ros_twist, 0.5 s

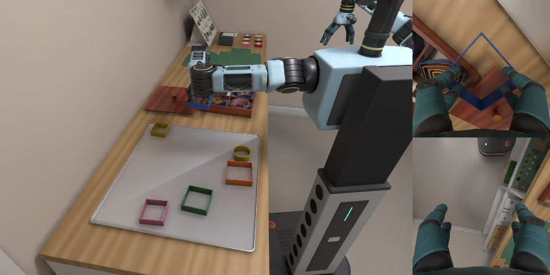R 540 -179 1161, 0 0 -100, 0 100 0, 112, tips 19 -66 131, 19 66 131, -19 66 131, -19 -66 131. L 424 505 946, 0 0 -100, -42 91 0, 70, tips 19 43 131, 19 -43 131, -19 -42 131, -19 42 131. Base. Camera -682 568 1589, 78 -6 -63, -9 -100 0

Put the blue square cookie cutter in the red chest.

right_twist: {linear: {x: 0.000, y: 0.000, z: 0.000}, angular: {x: 0.00, y: 0.00, z: 0.00}}
right_gripper: {position: 0.112}
right_thumb: {thumb_x: 0.000, thumb_y: 0.000, thumb_z: 0.000}
right_index: {index_x: 0.000, index_y: 0.000, index_z: 0.000}
right_middle: {middle_x: 0.000, middle_y: 0.000, middle_z: 0.000}
right_ring: {ring_x: 0.000, ring_y: 0.000, ring_z: 0.000}
left_twist: {linear: {x: 0.138, y: -0.094, z: -0.002}, angular: {x: 0.00, y: 0.00, z: 0.00}}
left_gripper: {position: 0.112}
left_thumb: {thumb_x: 0.000, thumb_y: 0.002, thumb_z: 0.001}
left_index: {index_x: 0.000, index_y: -0.002, index_z: 0.000}
left_middle: {middle_x: 0.000, middle_y: -0.004, middle_z: -0.002}
left_ring: {ring_x: 0.000, ring_y: 0.002, ring_z: 0.000}
cmd_vel: {linear: {x: 0.000, y: 0.000}, angular: {z: 0.000}}
